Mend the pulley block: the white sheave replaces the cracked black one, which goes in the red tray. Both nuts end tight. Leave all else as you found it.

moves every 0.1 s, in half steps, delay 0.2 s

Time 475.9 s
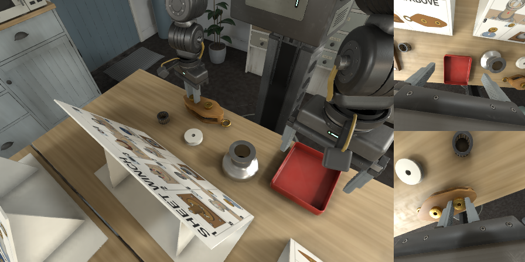C551 R490624386500600500432500573027e469509425 L549590299500600500432500573110e608514308

R500500498500500500515
hold
hold
R500500500500508500500
R500498502500546500500
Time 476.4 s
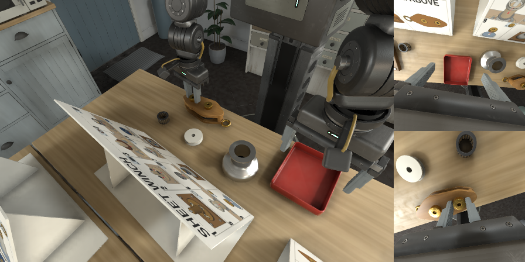C551 R490624386500600500431500573037e469509425 L549590299500600500432500573110e608514308

R500498502500590500500
R500500500500612500500
R500500498500614500500
R500500500500614500500
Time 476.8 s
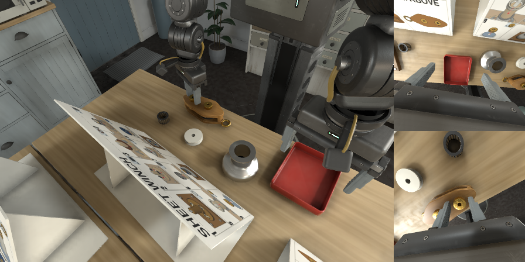C551 R490624386500600500467500594042e466512426 L549590299500600500432500573110e608514308

R500500500500618500500e483518507
R500500500500618500500
R500500500498616500500
R500500500500616500500
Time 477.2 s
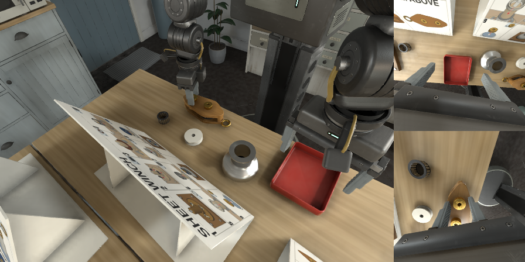C551 R490624386500600500548499588042e463517427 L549590299500600500432500573110e608514308

R500500502500616500500e488520502
R500500500500616500500
R500500502500616500500
R500500500500616500500e492518501
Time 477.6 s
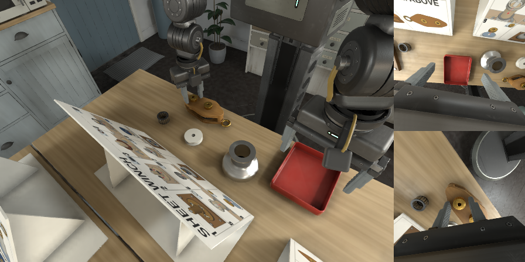C551 R490624386500600500597500524042e459521428 L549590299500600500432500573110e608514308

R500500500500614500500
R500500500500614500500
R502500500500616500500
R502500500500618500500
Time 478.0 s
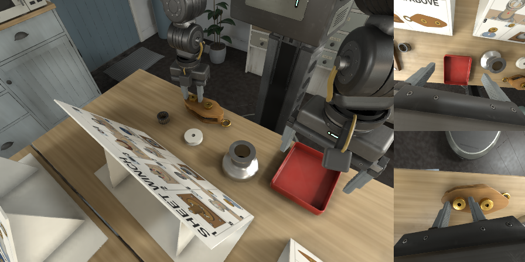C551 R490624386500600500589500454042e458524429 L549590299500600500432500573110e608514308

R500500500502616500500e498514498
R498502500502616500500
R500500500500614500500
R500500502500616500500e500500500
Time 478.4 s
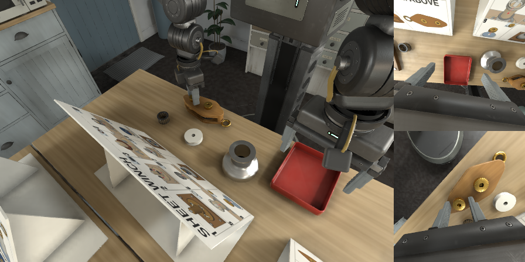C551 R490624386500600500515500401042e456529429 L549590299500600500432500573110e608514308

R498500502500616500500
R500498500500614500500e500502500
R502500500500616500500e504496497
R500500500500616500500e504496497
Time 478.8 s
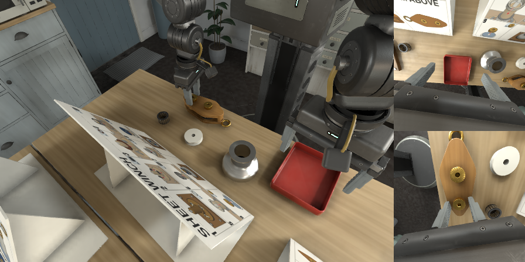C551 R490624386500600500437500422042e455531429 L549590299500600500432500573110e608514308

R500500500500616500500
R500500500500616500500e496514501
R500500500500610500500
R500500500500570500500
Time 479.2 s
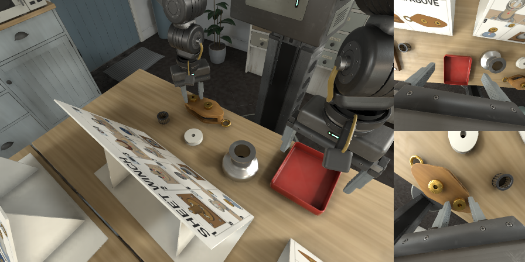C551 R490624386500600500400500494042e455531429 L549590299500600500432500573110e608514308

R500500502500528500500
hold
R500500502500500500460
R500500500500500500460
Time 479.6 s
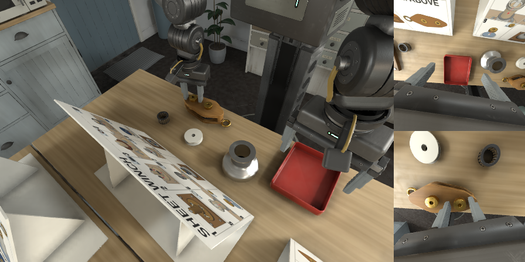C551 R490624386500600500407500536042e454533429 L549590299500600500432500573110e608514308

R500500500500500500460
R500500500500500500461
hold
hold
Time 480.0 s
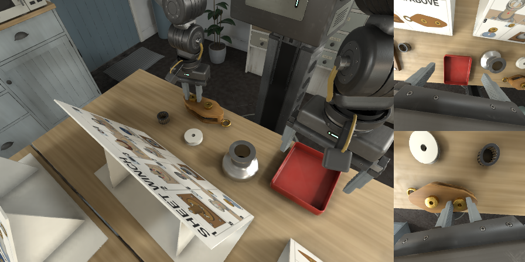C551 R490624386499600500407499536027e454533429 L549590299500600500432500573110e608514308

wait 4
R500500500500452500500
R500500500500406500500
R500500500500386500500e506478499
R500500500500386500500
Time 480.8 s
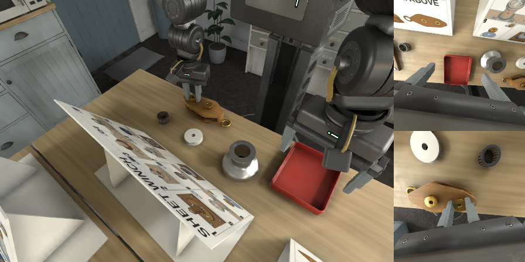C551 R490624386499600500403500525027e455532429 L549590299500600500432500573110e608514308

R500500500500384500500
R498500500500384500500e512478496
R498500500500384500500
R498500500500384500500
